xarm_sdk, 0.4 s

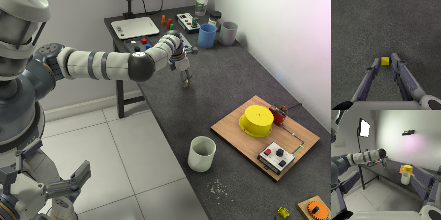R 328 -110 330, 11 99 -7, 99 -11 1, 120. L 393 589 34, 24 26 -93, 73 -68 0, 28. Camera 638 -400 876, -22 66 -72, 92 37 7
right.set_servo_cartesian([328.0, -110.2, 330.2, 172.6, -86.0, 90.9])
right.set_gripper_position(850)
left.set_servo_cartesian([392.9, 588.8, 34.4, 180.0, -20.9, 47.1])
left.set_gripper_position(201)

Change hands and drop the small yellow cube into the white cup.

right.set_servo_cartesian([328.4, -105.6, 327.1, 193.9, -85.6, 69.7])
left.set_servo_cartesian([393.0, 588.8, 43.3, 179.3, -19.9, 46.4])
left.set_gripper_position(3)
